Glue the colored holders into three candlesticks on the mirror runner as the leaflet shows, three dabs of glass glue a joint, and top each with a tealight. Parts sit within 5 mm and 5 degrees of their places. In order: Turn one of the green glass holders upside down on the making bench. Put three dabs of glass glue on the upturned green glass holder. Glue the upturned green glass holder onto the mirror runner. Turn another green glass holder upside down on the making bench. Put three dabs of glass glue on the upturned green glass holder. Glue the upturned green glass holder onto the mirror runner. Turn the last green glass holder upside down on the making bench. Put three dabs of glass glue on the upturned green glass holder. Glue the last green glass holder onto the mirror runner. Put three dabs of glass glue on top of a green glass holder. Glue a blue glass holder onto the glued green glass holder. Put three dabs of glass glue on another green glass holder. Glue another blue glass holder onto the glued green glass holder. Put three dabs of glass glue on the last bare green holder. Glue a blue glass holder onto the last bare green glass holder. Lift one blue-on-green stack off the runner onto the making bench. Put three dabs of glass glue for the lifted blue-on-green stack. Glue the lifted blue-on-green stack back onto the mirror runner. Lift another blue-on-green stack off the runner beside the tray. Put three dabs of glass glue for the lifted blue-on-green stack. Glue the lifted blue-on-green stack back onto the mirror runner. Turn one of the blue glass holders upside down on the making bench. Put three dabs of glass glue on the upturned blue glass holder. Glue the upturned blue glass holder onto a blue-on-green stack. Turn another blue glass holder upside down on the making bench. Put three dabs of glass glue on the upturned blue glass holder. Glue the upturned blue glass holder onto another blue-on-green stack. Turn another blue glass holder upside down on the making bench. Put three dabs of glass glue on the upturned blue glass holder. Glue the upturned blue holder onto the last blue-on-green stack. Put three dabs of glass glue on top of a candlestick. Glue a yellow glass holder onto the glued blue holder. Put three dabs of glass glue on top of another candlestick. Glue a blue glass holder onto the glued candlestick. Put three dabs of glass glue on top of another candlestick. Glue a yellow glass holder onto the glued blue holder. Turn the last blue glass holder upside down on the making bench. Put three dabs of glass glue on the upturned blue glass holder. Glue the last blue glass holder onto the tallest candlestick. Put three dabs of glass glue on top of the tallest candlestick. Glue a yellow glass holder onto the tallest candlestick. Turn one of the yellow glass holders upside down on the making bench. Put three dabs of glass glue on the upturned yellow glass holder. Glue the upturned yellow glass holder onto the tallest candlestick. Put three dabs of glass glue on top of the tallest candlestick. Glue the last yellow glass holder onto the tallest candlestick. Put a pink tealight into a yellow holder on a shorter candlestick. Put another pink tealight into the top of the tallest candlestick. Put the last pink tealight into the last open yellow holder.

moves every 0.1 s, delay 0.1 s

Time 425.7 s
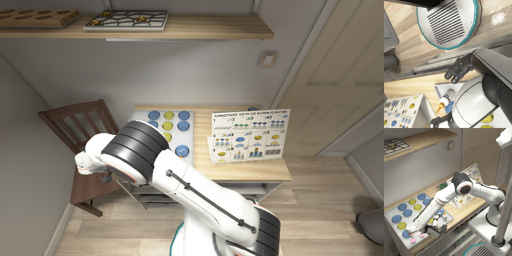C549 R463669338591513540501594467097t521507677i533625678m509625678r486557593l470556585e475563297 E500550

R487497504507515505500
R487497504507515505500
R486497505507514505500
R486497505507515505500
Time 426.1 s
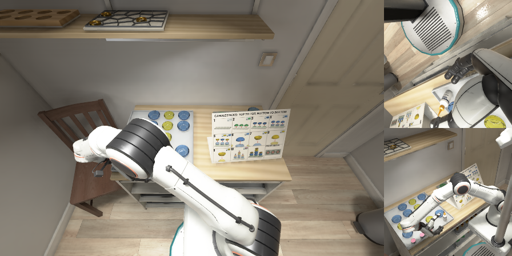C549 R458668338596517520487597478097t521507677i533625678m509625678r486557593l470556585e475566300 E500550

R487497506507515505500
R486495507507515505500
R486495508506515505500
R486496508506515504500
